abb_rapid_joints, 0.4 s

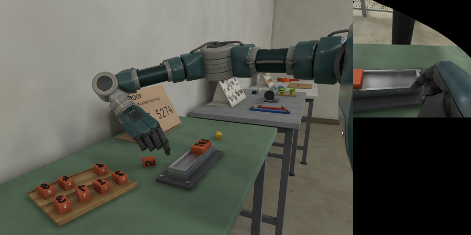R joints 91 10 -106 52 127 -114 -102, 515 -65 971, -20 -40 -90, -90 44 1, 34, tips 15 13 124, 15 80 125, 6 44 75, -10 40 66, -21 39 60. Torso joints 705. Camera 156 481 1227, 47 -84 -25, -87 -48 -1
MoveAbsJ [90.8,10.5,-106.3,52.0,127.4,-113.9,-102.1], vmax, fine, tool0;
g_MoveTo 33.8;
Set_thumb [15.1,13.2,124.3];
Set_index [14.8,80.0,125.1];
Set_middle [6.2,44.0,74.5];
Set_ring [-10.2,40.1,66.1];
Set_little [-21.2,38.8,59.8];
Set_torso [705.4];

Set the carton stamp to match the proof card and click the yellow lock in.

MoveAbsJ [98.6,-2.3,-124.0,59.0,116.6,-114.1,-130.9], vmax, fine, tool0;
g_MoveTo 33.6;
Set_thumb [15.1,13.1,124.3];
Set_index [14.7,80.3,124.9];
Set_middle [6.2,43.9,74.6];
Set_ring [-10.4,40.2,66.1];
Set_little [-21.0,38.8,59.8];
Set_torso [704.5];
